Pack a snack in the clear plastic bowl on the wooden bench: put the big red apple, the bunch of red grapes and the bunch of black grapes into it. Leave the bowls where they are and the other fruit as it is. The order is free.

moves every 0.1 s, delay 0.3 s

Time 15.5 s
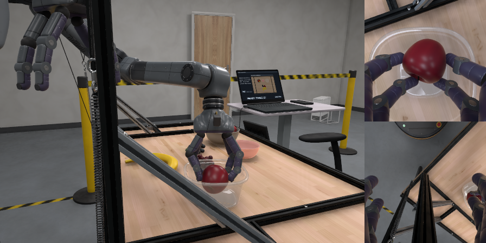C512 R450504379500600500545500589152t522413676i522587676m478587676r478413676e384480303 L523573419499595467400500504063t523540675i522458675m478479675r478523675e438499506

L500505501i502526494m502510497r502484494
L500505501i502526494m502510497r502484494
L500506500t499484497i502526494m502510497r502484494
L500505500i502526494m502510497r502484494
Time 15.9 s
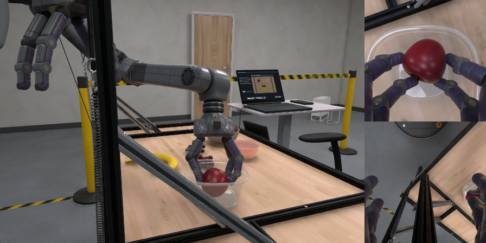C512 R450504379500600500545500589152t522413676i522587676m478587676r478413676e384480303 L523575419499595467400500504063t523540675i522458675m478479675r478523675e438500506

L500505500i502526494m502510497r502484494
L500505500i502526494m503510497r502484494
L500504500i502526494m503510497r502484494
L500503500i502526494m503510497r502484494
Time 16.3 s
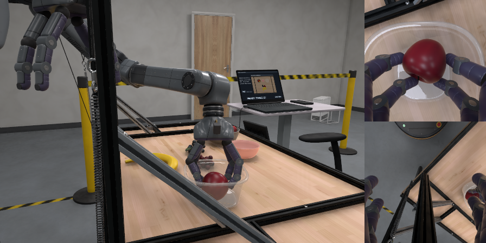C512 R450504379500600500545500589152t522413676i522587676m478587676r478413676e384480303 L523578419499595467400500504063t522540675i522458675m478479675r478523675e437500505

L499503499i503526494m503510497r503484494
L499503499i503526494m503510497r503484494
L499503500i503526494m503510497r503484494
L500503500i503526494m503510497r503484494
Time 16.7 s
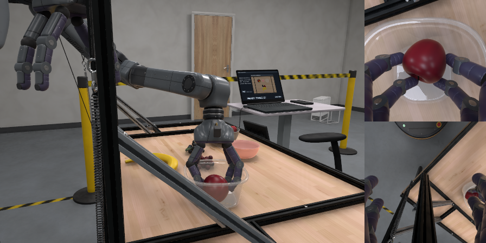C512 R450504379500600500545500589152t522413676i522587676m478587676r478413676e384480303 L523580419499595467400500504063t522540676i522458675m478479675r478523675e437501505

L500500500i503526494m503510497r503484494
Li503526494m503510497r503484494
L500500500i503526494m503510497r503484494
Li503526494m503510497r503484494
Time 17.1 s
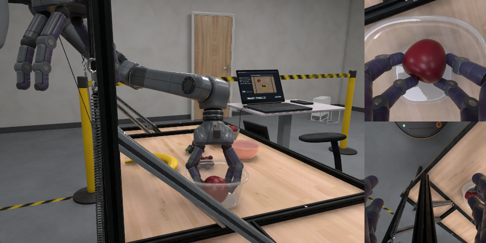C512 R450504379500600500545500589152t522413676i522587676m478587676r478413676e384480303 L523580419499594467400500505063t522540676i522458675m478479675r478523675e437501504

Li503526494m503510497r503484494
Li503526494m503510497r503484494
Lt500513500i500492500m500496499r500505499
Lt500514500i500491500r500504499
Lt500515501i500490501r500504499
Lt500506500i500493500m500494500r500506500
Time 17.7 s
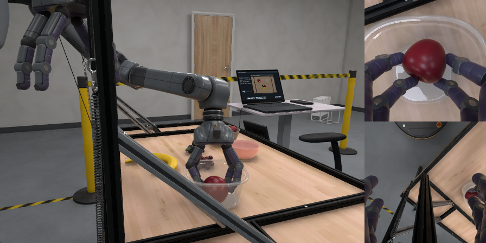C512 R450504379500600500545500589152t522413676i522587676m478587676r478413676e384480303 L523580419499595467400500504063t522540676i522458675m478479675r478523675e437501504

Lt500497500i500499500m500493501r500507501
Lt500491499i500504499m500493501r500508501
Li500507499m500492501r500508501
Lt500497500i500504500m500493501
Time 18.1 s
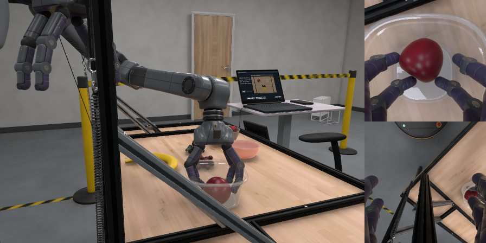C512 R450504379500600500545500589152t522413676i522587676m478587676r478413676e384480303 L523580419499595467400500504086t522553676i522449676m478474674r478529674e437501504

Lt500501500i500501500m500493500
hold
Li500499500
hold
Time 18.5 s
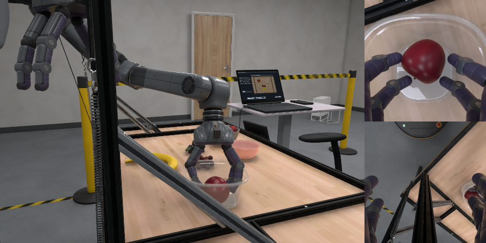C512 R450504379500600500545500589152t522413676i522587676m478587676r478413676e384480303 L523580419499595467400500504074t522546675i522454675m478465675r478537675e437501504

hold
L500497500
L500495501
L501492502t500501500
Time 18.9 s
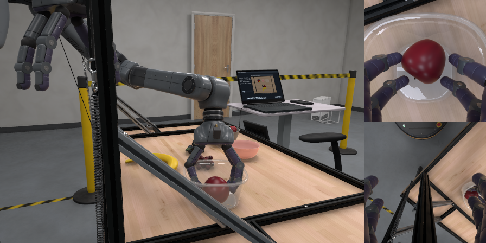C512 R450504379500600500545500589152t522413676i522587676m478587676r478413676e384480303 L523580419499595467400500504076t522547675i522453675m478462675r478538675e437501504

L501488501r500501500
L501484502i500499501m500500501
L501481502
L501477502
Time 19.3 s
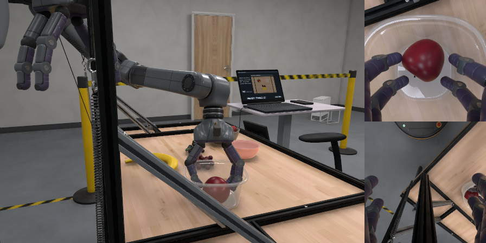C512 R450504379500600500545500589152t522413676i522587676m478587676r478413676e384480303 L523578419499595467400500504076t522547675i522453675m478462675r478538675e437500506

L501473503500499501500
L500469505501496501500
L499468508503493502500
L499472516504490502500
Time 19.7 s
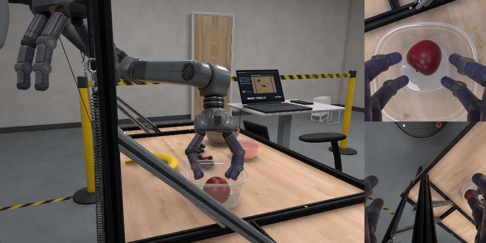C512 R450504379500600501545500589152t522413676i522587676m478587676r478413676e384480303 L523568420499595467400500504078t522548675i522452676m478461676r478538675e438497508

L500477524504488502500
L499485531504486503500t500501501
L498490534505485503500
L498493536506485503500
